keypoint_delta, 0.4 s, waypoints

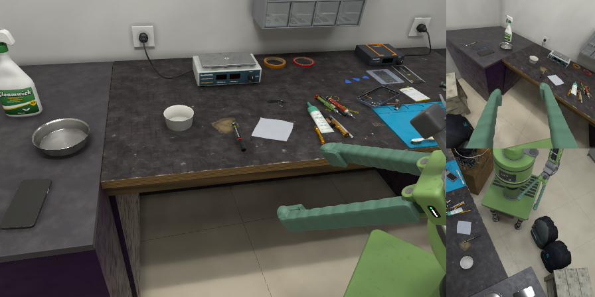R 157 386 398, -47 62 63, 58 -32 75, 115. Camera 632, 2 62 78, 100 -4 0

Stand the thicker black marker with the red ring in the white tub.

R451510617549507542559544461
